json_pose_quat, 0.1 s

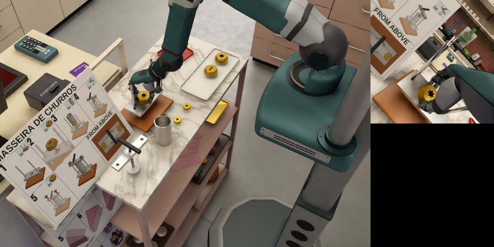R 593 71 90, 0 0 -100, 99 10 1, 42, tips 15 17 124, 22 73 125, 4 76 125. Base. Camera -27 812 1135, 32 -53 -78, -86 -51 0
{"arm": {"position": [0.593, 0.071, 0.090], "rotation": [0.001, 0.670, 0.742, 0.002], "gripper": 0.042, "thumb": [0.015, 0.017, 0.124], "index": [0.022, 0.073, 0.125], "middle": [0.004, 0.076, 0.125]}, "base": [0.000, 0.000, 0.000]}

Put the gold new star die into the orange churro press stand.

{"arm": {"position": [0.592, 0.071, 0.087], "rotation": [-0.001, 0.670, 0.742, 0.001], "gripper": 0.027, "thumb": [0.016, 0.036, 0.121], "index": [0.021, 0.062, 0.123], "middle": [0.004, 0.068, 0.123]}}
